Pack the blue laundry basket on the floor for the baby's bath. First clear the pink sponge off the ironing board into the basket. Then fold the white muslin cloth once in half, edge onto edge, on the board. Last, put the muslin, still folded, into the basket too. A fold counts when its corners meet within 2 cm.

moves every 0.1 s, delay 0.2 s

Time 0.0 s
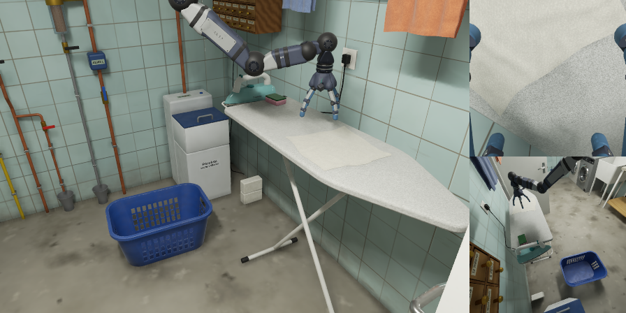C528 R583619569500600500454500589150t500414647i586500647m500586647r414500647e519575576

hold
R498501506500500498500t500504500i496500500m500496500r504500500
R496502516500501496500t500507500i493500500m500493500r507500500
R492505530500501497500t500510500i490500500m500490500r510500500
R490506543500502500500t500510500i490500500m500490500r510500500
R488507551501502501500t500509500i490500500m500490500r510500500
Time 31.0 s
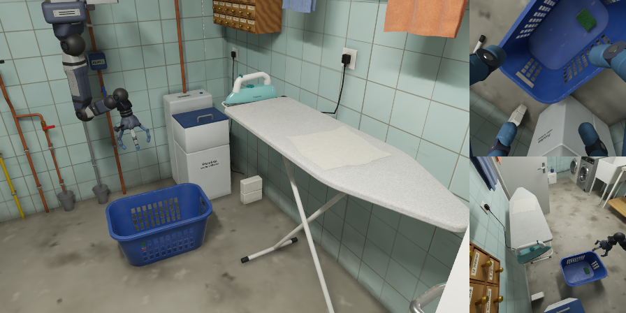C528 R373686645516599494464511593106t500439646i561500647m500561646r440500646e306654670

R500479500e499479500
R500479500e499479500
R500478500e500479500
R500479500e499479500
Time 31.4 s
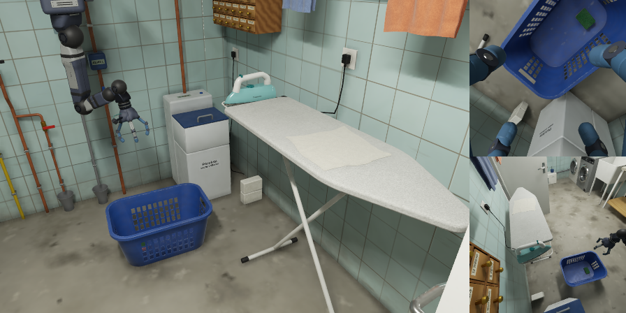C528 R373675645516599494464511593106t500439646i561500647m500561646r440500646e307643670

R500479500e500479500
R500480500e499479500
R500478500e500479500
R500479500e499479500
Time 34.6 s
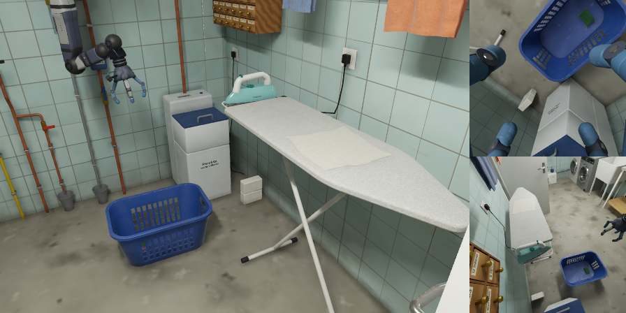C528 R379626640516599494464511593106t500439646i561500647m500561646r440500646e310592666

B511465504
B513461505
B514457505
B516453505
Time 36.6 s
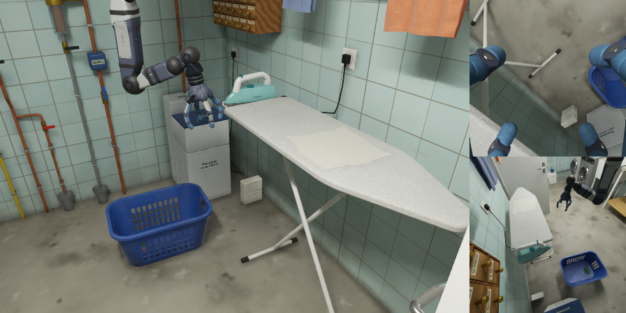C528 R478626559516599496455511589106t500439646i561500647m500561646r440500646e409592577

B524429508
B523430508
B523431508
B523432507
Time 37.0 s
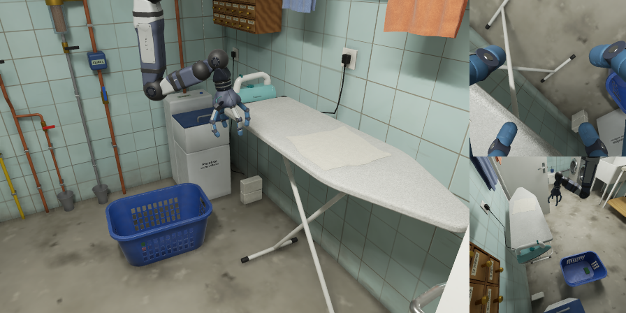C528 R504626541517599496453511588106t500439646i561500647m500561646r440500646e434592557

B522434507
B521436507
B520439507
B520441507
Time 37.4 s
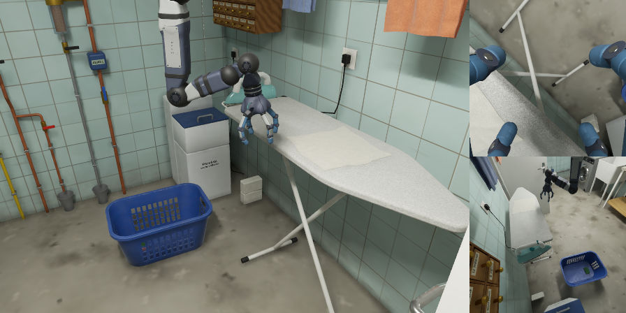C528 R525626526517599496451511587106t500439646i561500647m500561646r440500646e452592543

B519444506
B518447506
B516450506
B515453505
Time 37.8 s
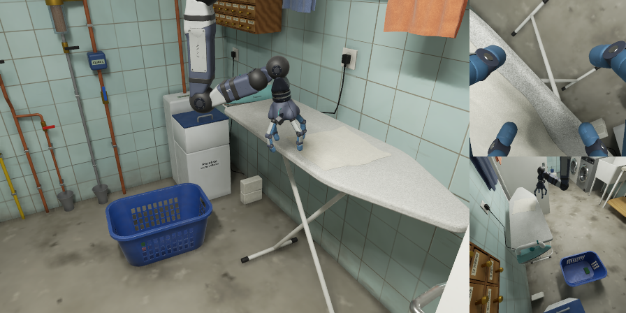C528 R549626511517599497450511586106t500439646i561500647m500561646r440500646e479592524

B514457504
B513461504
B512465504
B511468504
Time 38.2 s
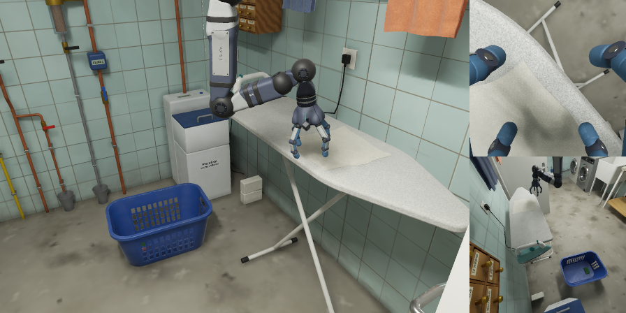C528 R565626500517599497448511585106t500439646i561500647m500561646r440500646e495592513

B509473503
B507477503
B506482502
B505486501
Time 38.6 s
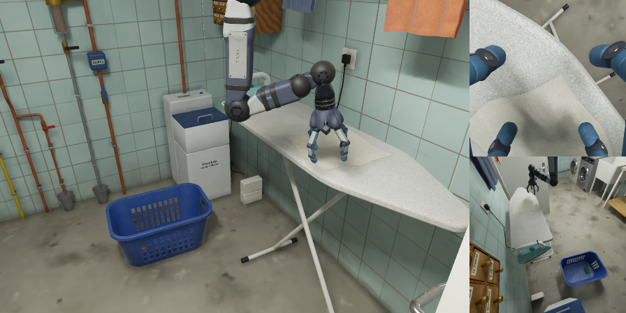C528 R576626494517599497447511584106t500439646i561500647m500561646r440500646e506592506

B503490501
hold
hold
hold
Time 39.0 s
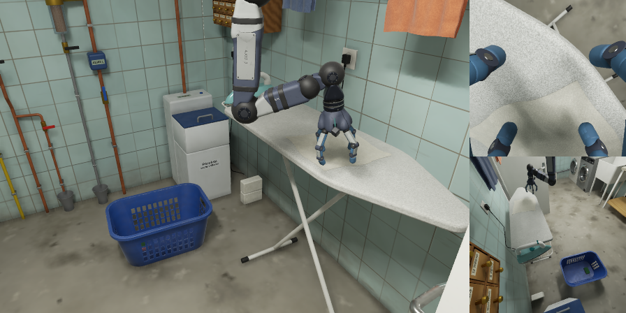C528 R580626491517599497447511584106t500439646i561500647m500561646r440500646e509592503

hold
hold
Rt500499501i503500500m500501501r496500501
Rt500493502i517500500m500507502r485500500
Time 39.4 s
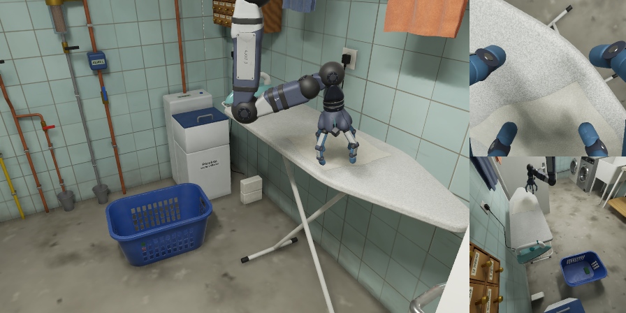C528 R580626492517599497447511584106t500439646i561500647m500561646r440500646e509592503

Rt500486502i532500496m500516502r465500495
Rt500482500i540500489m500521499r455500486
Rt500484498i533500486m500517498r462500482
Rt500489498i521500488r480500487
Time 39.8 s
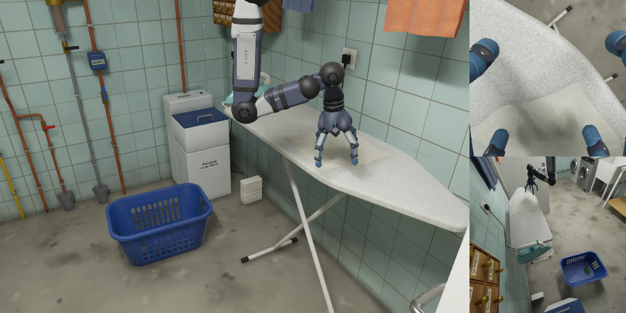C528 R580626491517599497447511584129t500428649i584500646m500573649r415500645e509592503

Rt500494499i513500491r491500493
Rt500498500
hold
R509501506t500507500m500496500
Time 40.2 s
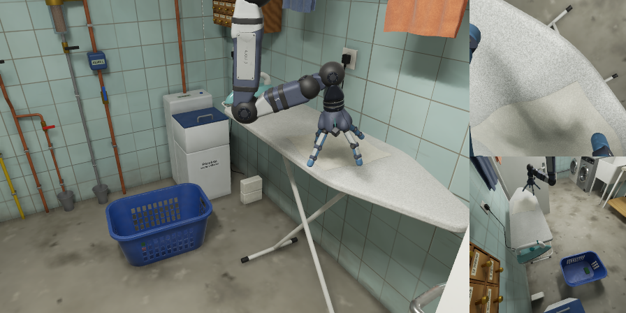C528 R580626491517599497447511584150t500414647i613500631m500585647r385500629e509592503

R526502518501501500500t500510500m500493500
R539503527502501500500t500511500m500490500
R542504529503501501500t500509500m500490500
R542504529503501502500t500507500m500490500
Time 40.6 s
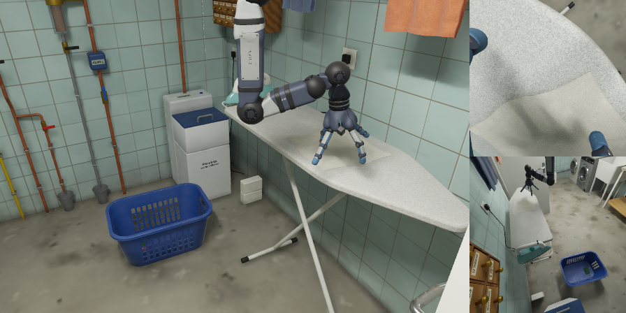C528 R587627496517599498448511585142t500422647i613500630m500580647r385500629e514592502

R543503529502501503500t500505500m500489500
R542503530501501505500t500505500m500489500
R542503530501501507500t500506500m500489500
R542503529500501506500t500507500m500489500
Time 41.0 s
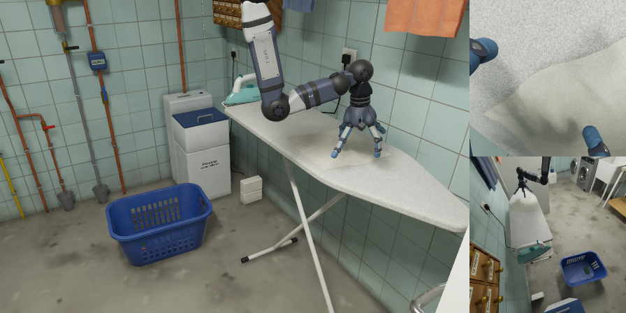C528 R605628509512599500449506586119t500431647i613500630m500567647r385500629e532591503

R542503529500501505500t500507500m500488500
R541504529500501504500t500507500m500488500
R542503529500501503500t500507500m500488500
R532503522500500502500t500508500m500488500
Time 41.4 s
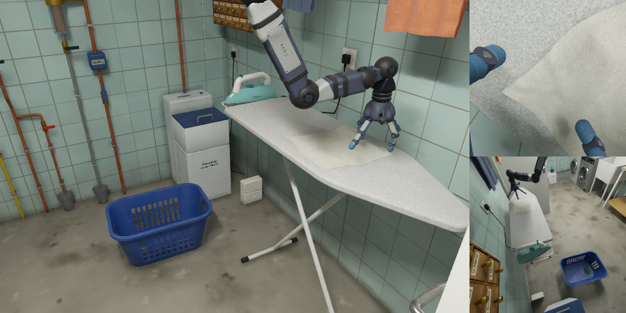C528 R623630522503600500450501587097t500440647i613500630m500553647r385500629e554583509

R516501511t500508500m500488500
Rt500508500m500488500
Rt500509500m500488500
Rt500510500m500489500
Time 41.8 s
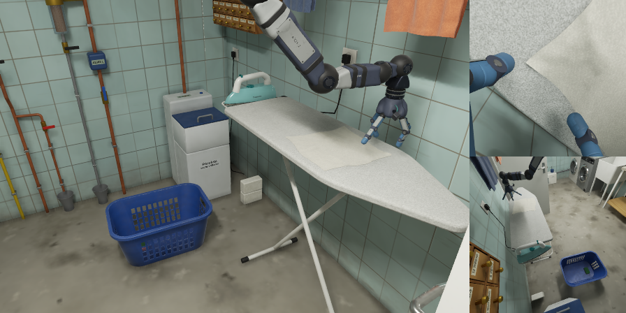C528 R633631529500600500450500587071t500451647i613500630m500537647r385500629e568573514

Rt500511500m500489500
Rt500511500m500494500
Rt500511500m500495500
Rt500511499
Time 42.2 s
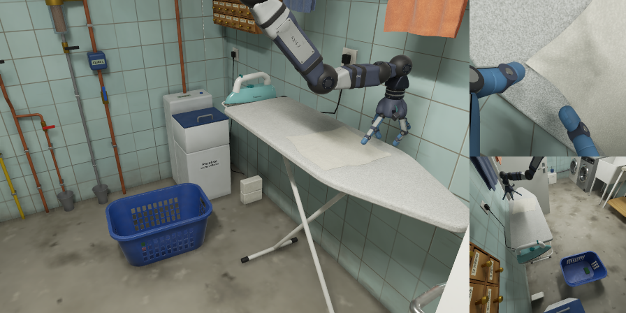C528 R633631529500600500450500587048t500462647i613500630m500526647r385500629e568573514

Rt500506499
Rt500506500
Rt500501500m500498499
Rt500504499i500501500m500493497r501500501
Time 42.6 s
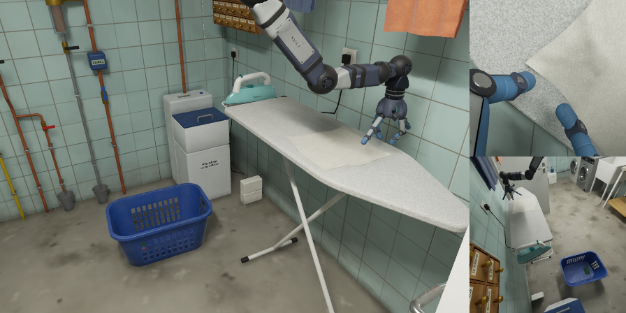C528 R633631529500600500450500587033t500474646i613500630m500523647r385500629e568573514

Rt500503500i502500498m500500499r500501500
Rt500502500
Rm500503501
R499507499500499500500m500502501
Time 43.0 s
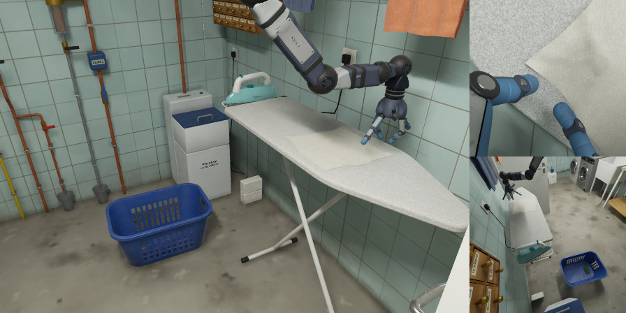C528 R633631529500600500450500587027t500477646i613500630m500521646r386500629e568573514

R497518498500497500500r500499500
R496521498500497500500
R498516499500497500500
R499511500
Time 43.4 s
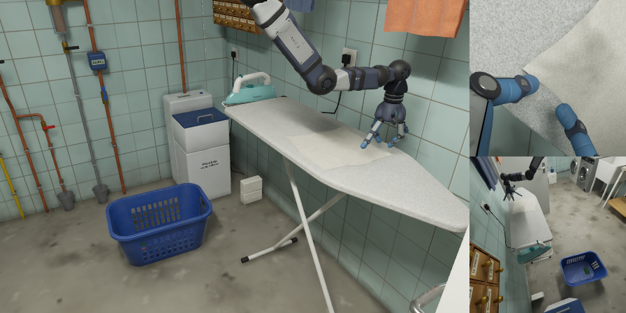C528 R632637528500600500448500585029t500477646i613500631m500522646r386500629e567574513

R500509500
R500509500
R500509499
R499507499
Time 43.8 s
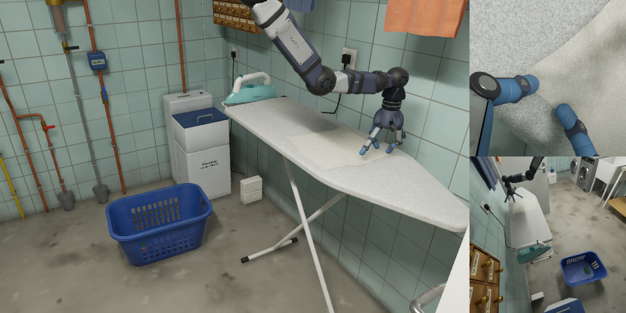C528 R632641528500600500446500584029t500477646i613500631m500523646r386500629e567574513

R499503500
R499503500
Rt500503499i501500499m500495498
Rt500507497i498500502m500490496r503500503
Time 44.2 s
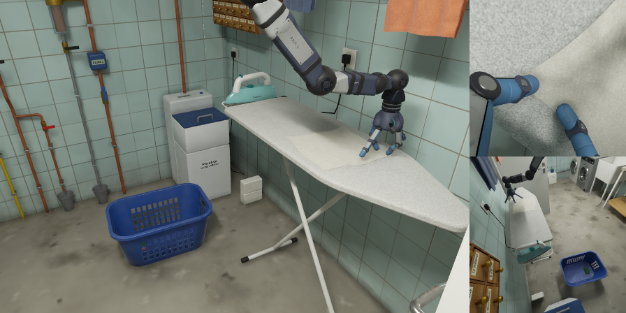C528 R632642528500600500447500585029t500478646i613500631m500523646r386500629e567574513

R499502499t500508497i494500505m500488495r507500506
R499500500i493500506m500492497r508500506
Ri492500506r507500506
Rt500494504i497500502m500509505r502500502
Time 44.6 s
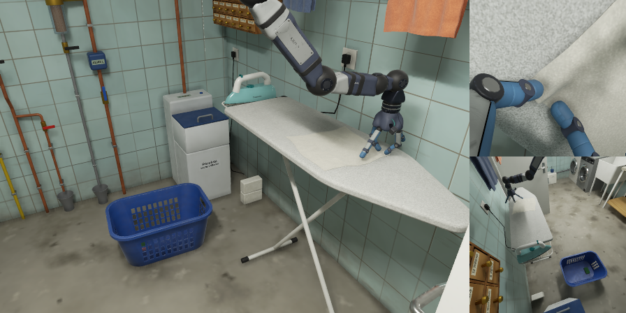C528 R632642528500600500447500585011t500485643i608500635m500512642r391500634e567574513

Rt500496504i509500492m500506505r492500493
Rt500500503m500502504
Rt500503501
Rt500504500m500496500
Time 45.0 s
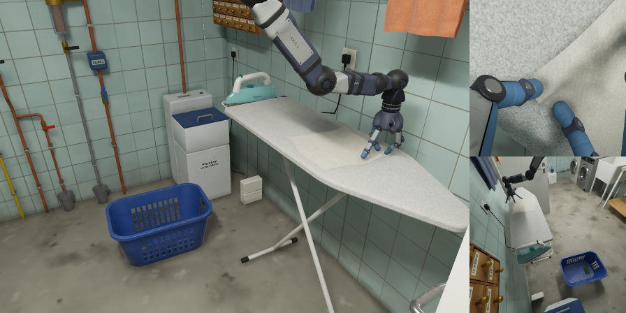C528 R632642528500600500447500584018t500483646i607500635m500517646r391500634e567574513

Rt500505500m499495500
Rt500505500m499495500
Rt500505500m500495500
Rt500505500m500495500
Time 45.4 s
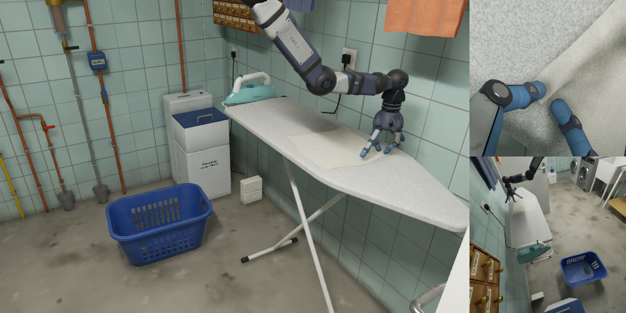C528 R632642528500600500446500584010t500488647i610500633m500514647r390500633e567574513

Rt500505500m500494500
Rt500505500m500494500
Rt500506499m500499499
Rt500507499
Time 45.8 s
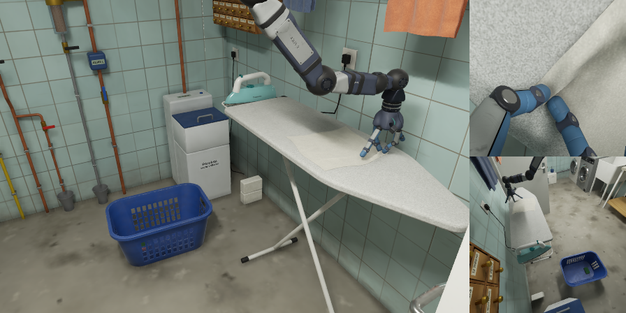C528 R632642528500600500446500584001t500493648i610500633m501510648r390500633e567574513

Rt500505497i504500496m500492496
Rt500507495i502500499m500486494r498500498
Rt500508494i497500502m500484492r502500502
Ri495500504m500485493r505500504
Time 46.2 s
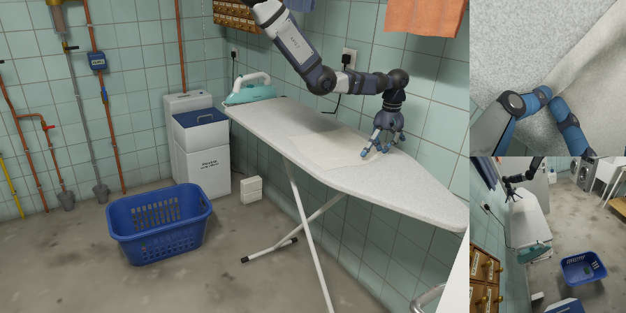C528 R633642528500600500446500584000t500494648i610500633m500510648r390500634e567574513

Rt500509495i494500505r505500504
Ri493500505r505500504
hold
Rr503500502
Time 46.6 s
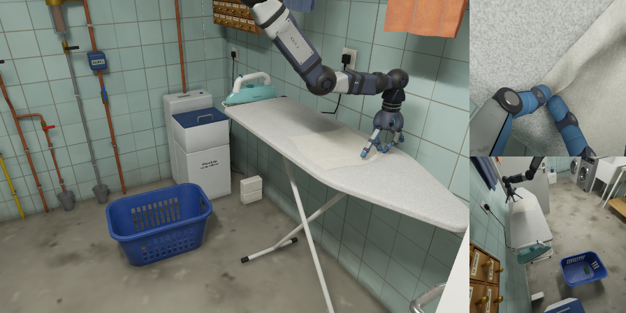C528 R632642528500600500446500584000t500494647i606500637m500509647r395500637e567574513

R499502499
hold
Rr502500501
hold
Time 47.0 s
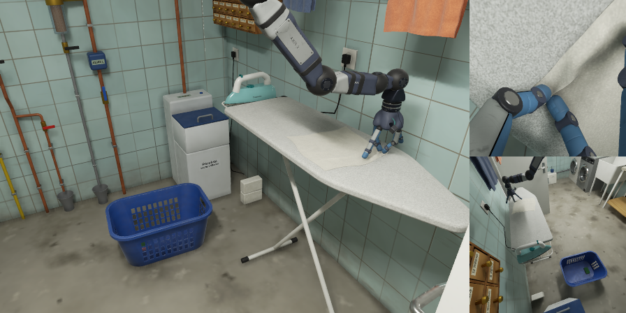C528 R632642528500600500446500584000t500493648i597500642m500509648r399500640e567574513

Rr502500501
Rr503500502
Rr504500502
hold
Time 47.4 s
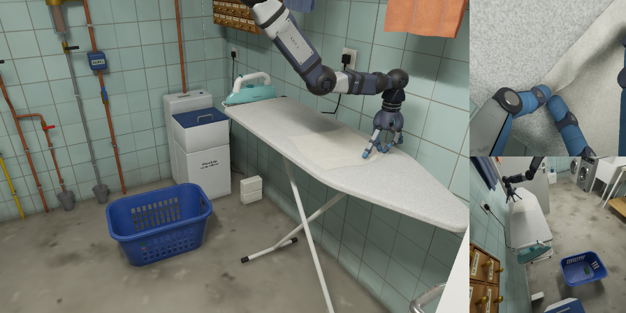C528 R632642528500600500446500584000t500494648i597500643m501509648r401500641e567574513

hold
Rr502500501
Rr503500501
hold
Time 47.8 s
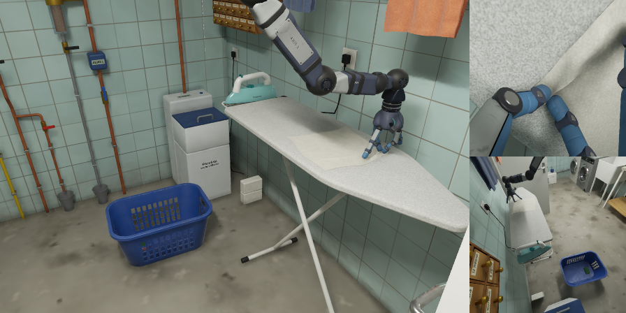C528 R632642528500600500446500584000t500493648i597500643m500509648r405500643e567574513

Rr503500501
R497497498500501500500m500487493r503500501
R492482496500503500500
R487468494500505499500
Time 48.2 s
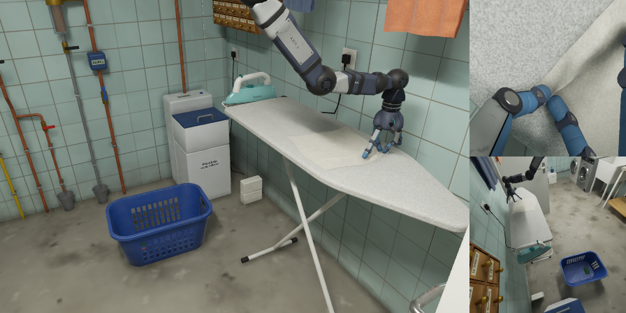C528 R632641528500600500447500585000t500493648i597500643m500509648r409500644e567574513

R482466492501510497500
R476471489502514495500
R473477488503514491500
R472482487503513489500
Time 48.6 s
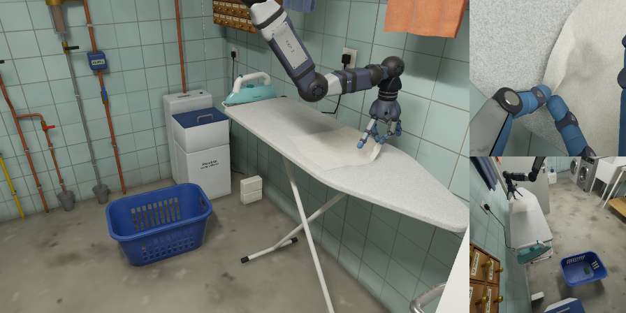C528 R626629525504600501456501590000t500494648i597500643m501509648r410500645e561579512

R468485486503513489500
R465486484504513491500
R461490483504513494500
R461494482503514496500
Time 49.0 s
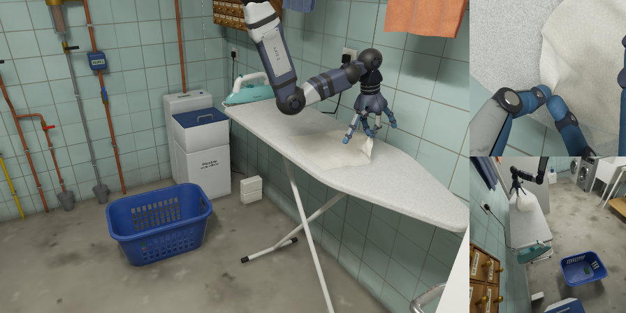C528 R612621519522598504477501597000t500494648i597500643m501509648r410500645e539589506

R461498482502514498500
R461502482502514500500
R461507483502514502500
R463512484502514503500
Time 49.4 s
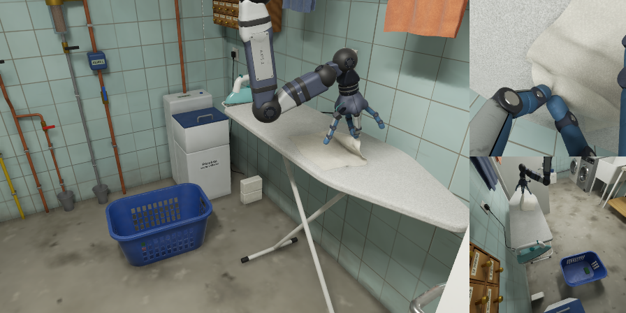C528 R595619511526596503497498600000t500494648i597500643m501509648r410500645e521592503

R468515485502514504500
R473517487502513506500
R481517491501512506500
R486517493500510506500
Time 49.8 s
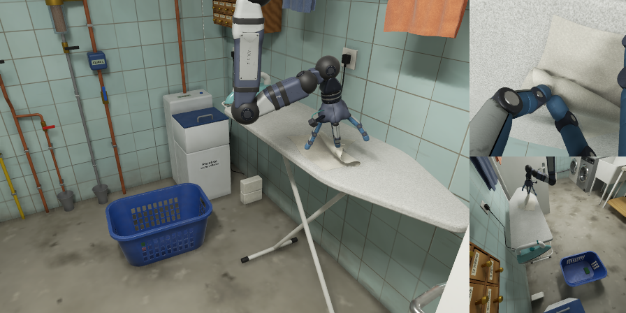C528 R582624506522598501516495599000t500494648i597500643m500509648r410500645e509592502

R489518495500507507500
R492519496500505509500
R495519497500503511500
R496517498500501511500
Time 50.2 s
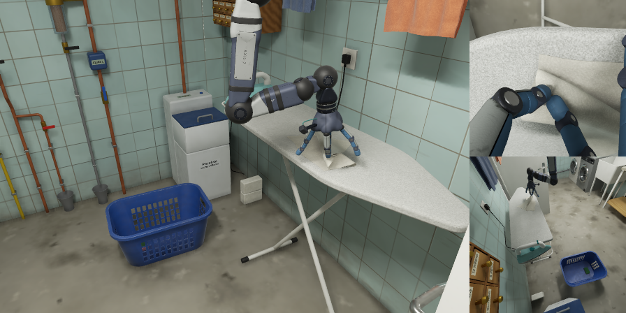C528 R576632503512599500529497596000t500494648i597500643m500509648r410500645e505591502

R498510499500500507500
hold
hold
hold
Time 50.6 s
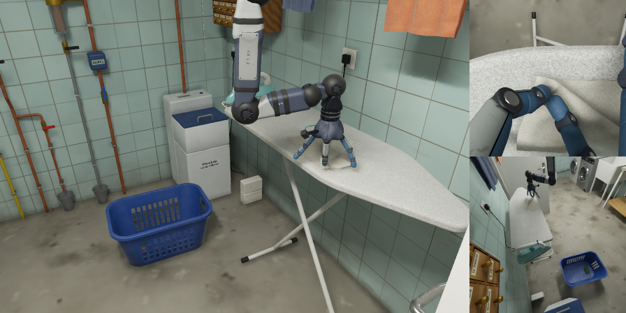C528 R574638502500600500531500595000t500494648i597500643m500509648r410500645e509592502

R499503500
R498506500
R497507500
R497506499
